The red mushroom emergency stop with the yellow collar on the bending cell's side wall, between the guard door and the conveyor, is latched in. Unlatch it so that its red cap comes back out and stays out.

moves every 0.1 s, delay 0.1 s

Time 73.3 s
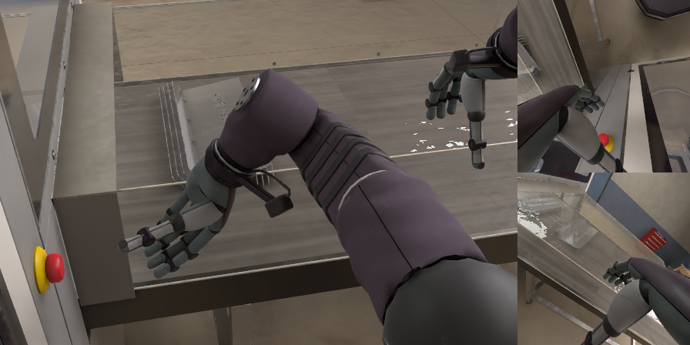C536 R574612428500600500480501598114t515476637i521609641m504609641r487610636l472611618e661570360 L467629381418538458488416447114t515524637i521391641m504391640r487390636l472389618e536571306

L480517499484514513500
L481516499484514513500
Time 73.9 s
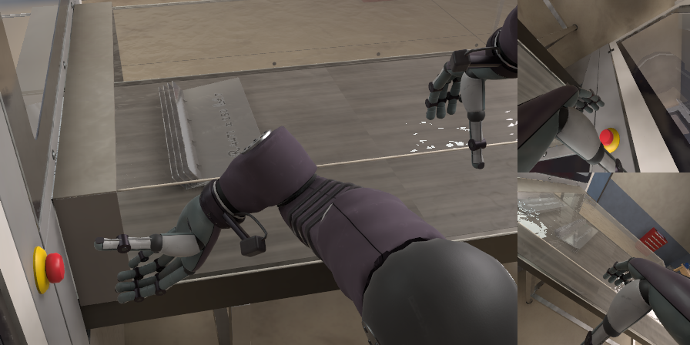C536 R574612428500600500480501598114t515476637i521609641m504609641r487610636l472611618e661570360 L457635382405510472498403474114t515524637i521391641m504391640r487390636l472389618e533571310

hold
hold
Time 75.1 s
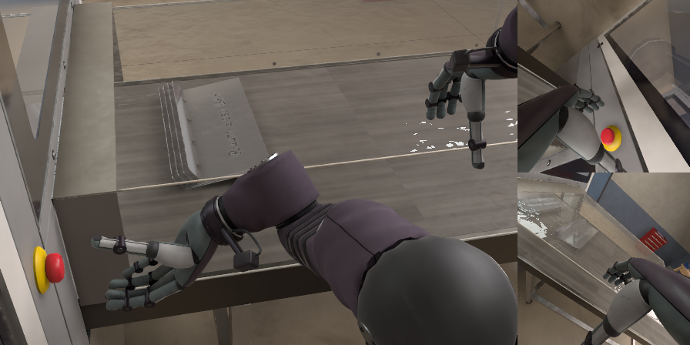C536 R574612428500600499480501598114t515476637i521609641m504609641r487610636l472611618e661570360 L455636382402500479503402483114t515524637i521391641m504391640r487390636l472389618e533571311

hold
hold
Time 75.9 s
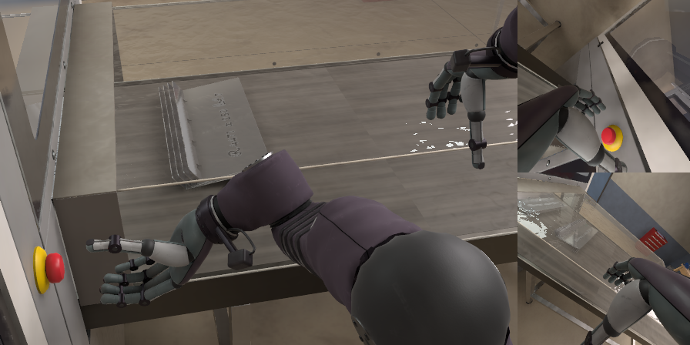C536 R574612427500600500480501598114t515476637i521609641m504609641r487610636l472611618e661570360 L453637383402500479503402483097t515514640i521402641m504402640r488402636l473399621e532572313

L469508514t500488500i500512500m500512500r500512500l500510499
L470506511t500488500i500512500m500512500r500512500l500511500
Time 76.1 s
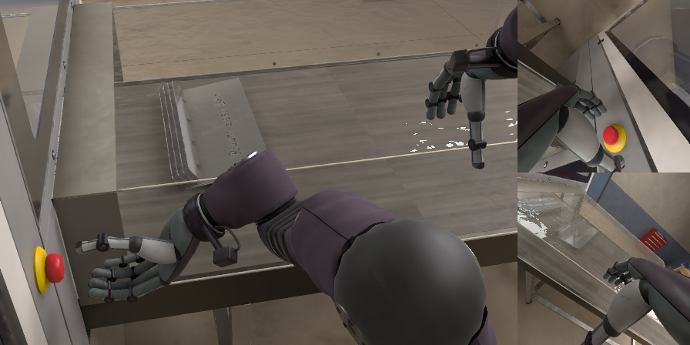C536 R574612428500600500480500598114t515476637i521609641m504609641r487610636l472611618e662570360 L448639387402500478503402483076t515504640i521413641m504412641r488412636l473409621e530573316

L474504505t500488500i500512500m500512500r500512500l500512500
L478502500t500497500i500501500m500501500r500505500l500506500
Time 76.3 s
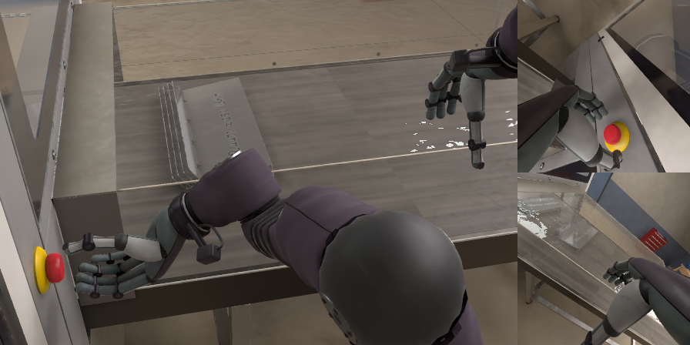C536 R574612428500600500480501598114t515476637i521609641m504609641r487610636l472611618e662570360 L443640388402500478503402483061t515496640i521420641m504420641r488420636l473416621e527573320

L484500498t500490500i500504499m500501499r500504500l500505500
L489499498t500501500i500503500m500503500
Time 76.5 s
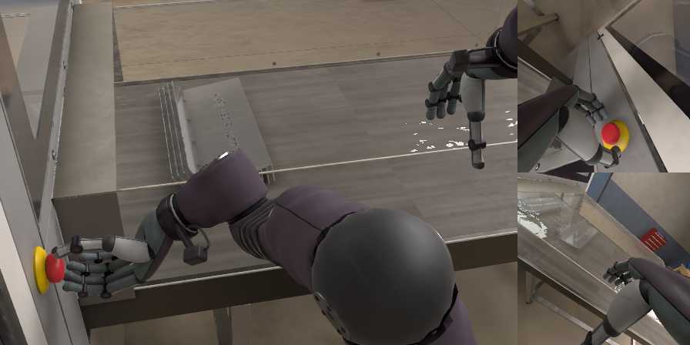C536 R574612427500600500480501598114t515476637i521609641m504609641r487610636l472611618e662570360 L439641388402500478503402483056t515493640i521422641m504422641r488423636l473420621e526574321

Lt500500499l500502500
Lt500500499i500502500m500501500
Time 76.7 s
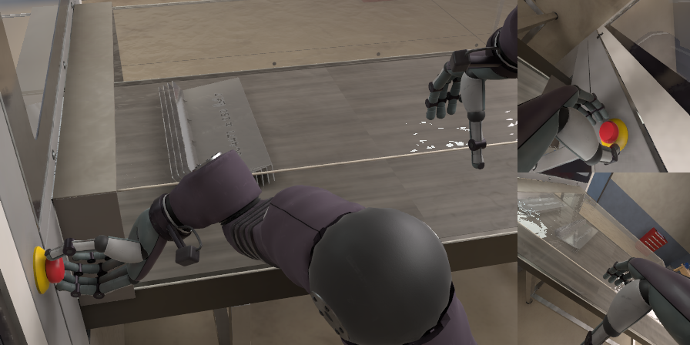C536 R574612427500600500480501598114t515476637i521609641m504609641r487610636l472611618e662570360 L437641388402500479503402483050t515490640i521426640m504425640r488425636l473423621e526574322

Lt501487499i500507499m500502499
Lt500498500i500505500m500505500r500505500l500505500
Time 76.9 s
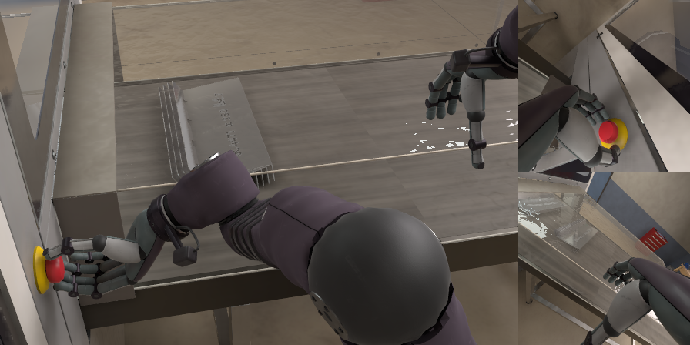C536 R574612427500600500480501598114t515476637i521609641m504609641r487610636l472611618e662570360 L437641388402500479503402483048t515489639i521427640m504425640r488425636l473423621e526574322

Lt500500501i500504501m500504501
L501499499t499506501i500504501m500504501r500505500l500505500
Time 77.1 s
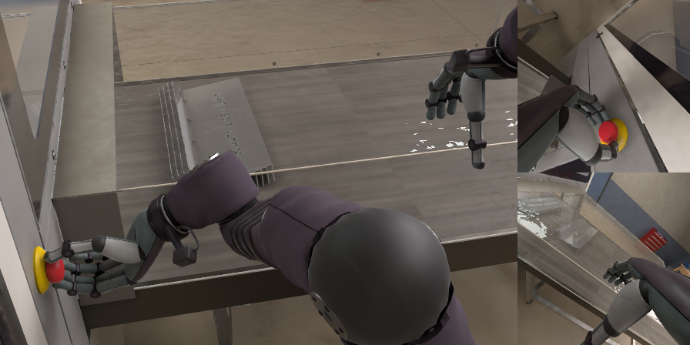C536 R574612427500600500480501598114t515476637i521609641m504609641r487610636l472611618e662570360 L437641388402500479503402483040t515486639i521432640m504429640r488428636l473426621e526574322

Li500505500m500505500r500505500l500505500
Lt500503500i500501500m500506500r500505500l500505500
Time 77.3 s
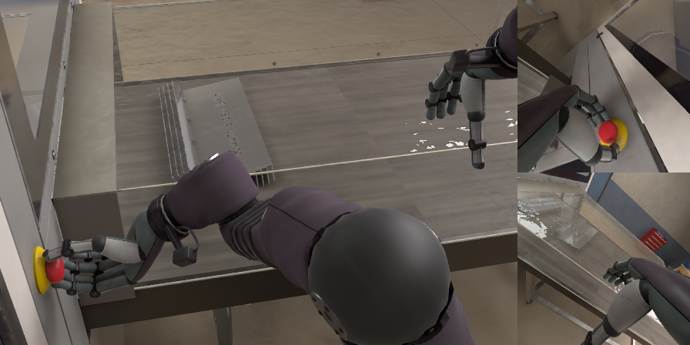C536 R574612428500600500480501598114t515476637i521609641m504609641r487610636l472611618e662570360 L437641388402500479503402483042t515489640i521433641m504431641r488431636l473429621e526574322

Lm500505500r500505500l500505500
Lt500496499i500503499m500501499r500506500l500506500
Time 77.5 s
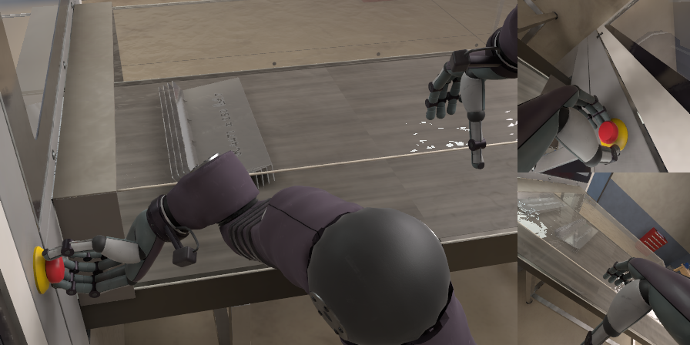C536 R574612428500600500480501598114t515476637i521609641m504609641r487610636l472611618e662570360 L437641388402501479503402483042t515490640i521433641m504434641r488435636l473432621e526574322

Lt501488499i500507498m500502499
Lt501480497i499512496m500505498
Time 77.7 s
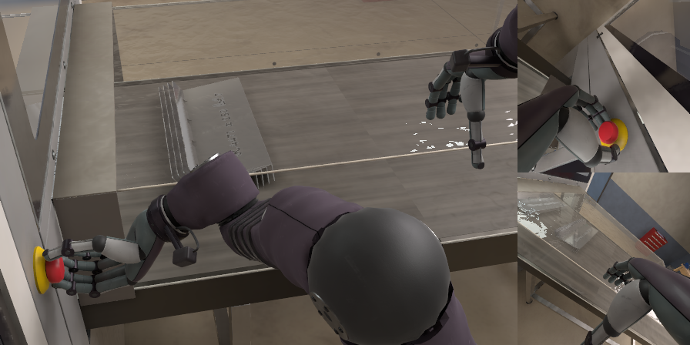C536 R573612428500600500480501598114t515476637i521609641m504609641r487610636l472611618e662570360 L437641388402501479503402483039t515488639i521434641m504434641r488439636l473436621e526574322

Lt502475495i499516495m500507497
Lm500507497
Lt502475494i499519494m500510497r500503500l500503500
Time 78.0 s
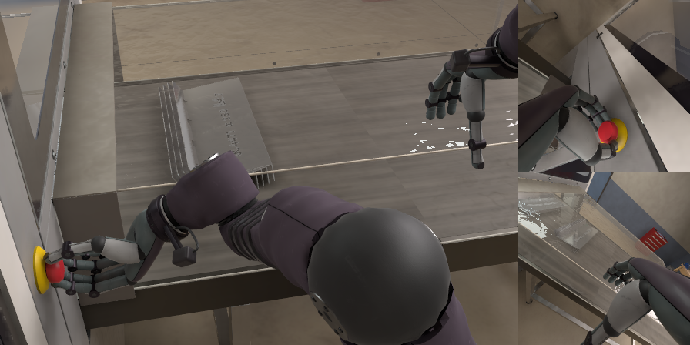C536 R573612427500600500480501598114t515476637i521609641m504609641r487610636l472611618e662570360 L437641388402500479503402483033t515482639i521435641m504435640r488440636l473437621e526574322

Lm500511497
hold
